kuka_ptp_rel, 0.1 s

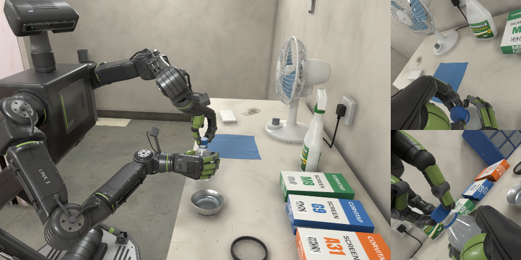R joints 43 32 -68 112 146 64 -15, 567 -47 72, 74 67 -7, 68 -73 6, 0, tips 17 42 118, 21 55 122, 4 55 122, -12 59 122, -27 65 109. L joints 106 -15 -95 54 74 -109 113, 534 -79 142, 0 0 -100, -64 -77 0, 18, tips 15 -31 123, 23 -64 125, 5 -65 125, -10 -43 56, -22 -42 51. Torso joints 281. Camera 593 -877 540, -10 90 -42, 99 11 1

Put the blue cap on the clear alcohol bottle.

L: PTP_REL {A1 -0.05, A2 0.02, A3 -0.03, A4 0.01, A5 -0.03, A6 0.04, A7 0.01}
L: GRIP(3.2)
